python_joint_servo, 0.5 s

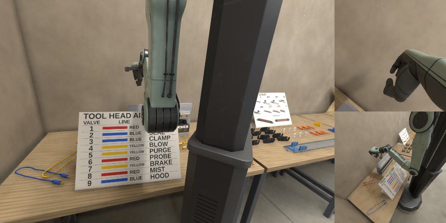R joints 51 -10 133 9 -56 -14, 426 -350 357, 34 -39 -86, 69 -52 51, 9, tips 22 37 128, 23 76 131, 8 53 90, -13 48 80. Torso joints 830. Base. Camera -136 386 491, 41 -86 -32, -89 -45 6
arm.servo_j([0.883, -0.176, 2.326, 0.159, -0.975, -0.244])
arm.gripper.move(0.009)
arm.move_thumb(0.022, 0.037, 0.128)
arm.move_index(0.023, 0.076, 0.131)
arm.move_middle(0.008, 0.053, 0.090)
arm.move_ring(-0.013, 0.048, 0.080)
torso.move(0.830)
base.move(0.000, 0.000, 0.000)

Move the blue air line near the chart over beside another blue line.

arm.servo_j([0.777, -0.177, 2.324, 0.037, -1.029, -0.104])
arm.move_thumb(0.022, 0.036, 0.128)
arm.move_index(0.023, 0.076, 0.130)
